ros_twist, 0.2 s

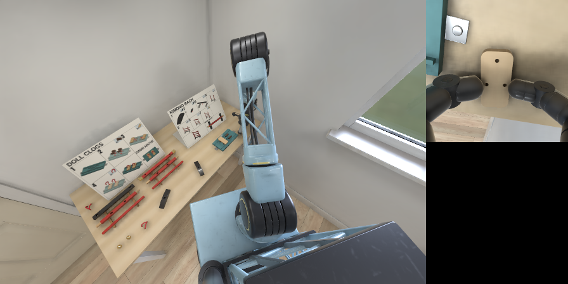R 679 -250 11, 3 -3 -100, 71 -70 4, 26, tips 0 -27 158, 30 112 167, 0 22 160, -30 114 166. Base. Camera 10 183 905, 56 -16 -81, -27 -96 0

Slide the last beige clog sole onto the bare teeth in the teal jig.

twist: {linear: {x: 0.001, y: 0.000, z: 0.042}, angular: {x: 0.00, y: 0.00, z: -0.02}}
gripper: {position: 0.011}
thumb: {thumb_x: 0.000, thumb_y: 0.000, thumb_z: 0.000}
index: {index_x: 0.000, index_y: -0.006, index_z: 0.003}
middle: {middle_x: 0.000, middle_y: 0.000, middle_z: 0.000}
ring: {ring_x: 0.000, ring_y: 0.000, ring_z: 0.000}
cmd_vel: {linear: {x: 0.000, y: 0.000}, angular: {z: 0.00}}
